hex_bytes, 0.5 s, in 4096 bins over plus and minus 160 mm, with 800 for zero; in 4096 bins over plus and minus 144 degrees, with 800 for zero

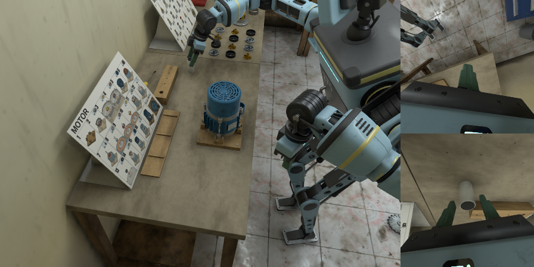R -40 864 1257, -34 94 -6, 17 0 -99, 56. L 245 695 520, 0 100 0, -71 0 -71, 0. Base. Camera 927, 0 74 67, 100 -1 0

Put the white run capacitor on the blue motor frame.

80D7FD81D8008047FFDB2800800800800800800FFF800800800
